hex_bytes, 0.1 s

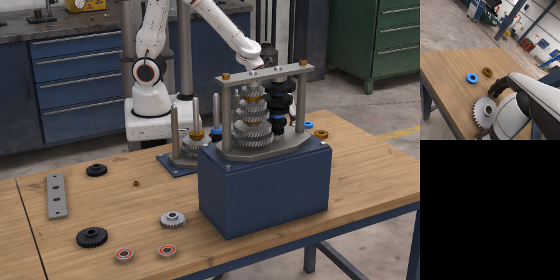R 238 850 1948, -1 100 0, 71 1 -70, 107, tips 21 2 176, 34 130 178, 9 130 177, -14 57 93, -30 55 84. Base. Camera 1676, -1 43 91, 100 2 0

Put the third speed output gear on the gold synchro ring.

7FE7FE808800800800380800800800800800800800800800800800800800800800800800800
